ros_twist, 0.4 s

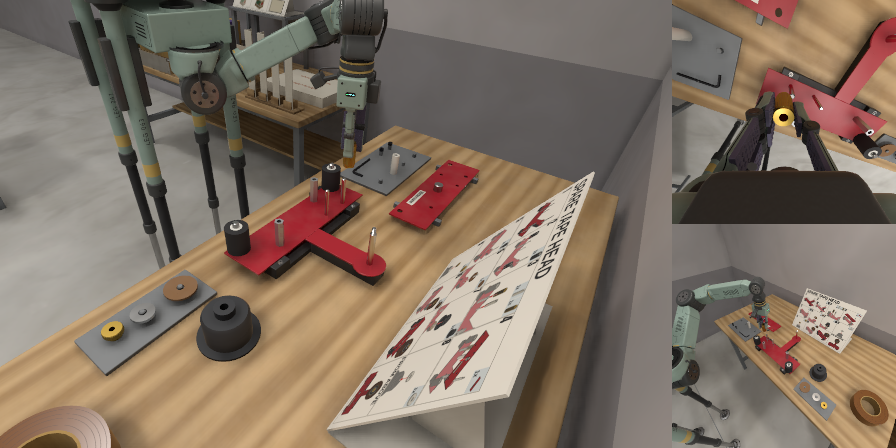R 677 92 166, 0 0 -100, 56 -83 0, 22. Base. Camera 1178 -444 522, -56 56 -61, 68 73 5

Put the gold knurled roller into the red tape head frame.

twist: {linear: {x: 0.010, y: -0.032, z: -0.037}, angular: {x: 0.00, y: 0.00, z: 0.00}}
gripper: {position: 0.010}
cmd_vel: {linear: {x: 0.000, y: 0.000}, angular: {z: 0.000}}
